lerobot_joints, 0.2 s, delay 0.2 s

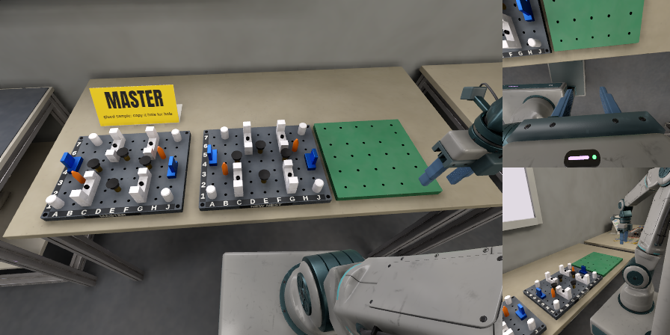R joints -8 -16 -50 124 -13 67 -39, 251 -243 244, 1 1 -100, 5 -100 0, 50. Torso joints 496. Base. Head -1 54. Camera -4 149 647, 58 -1 -81, -1 -100 0
{"j1.pos": -7.6, "j2.pos": -16.4, "j3.pos": -49.8, "j4.pos": 123.9, "j5.pos": -12.9, "j6.pos": 67.3, "j7.pos": -38.8, "grip.pos": 46, "t1.pos": 495.7, "forward.pos": 0.0, "left.pos": 0.0, "turn_left.pos": 0.0, "pan.pos": -0.8, "tilt.pos": 54.5}

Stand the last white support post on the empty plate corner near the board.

{"done": true}
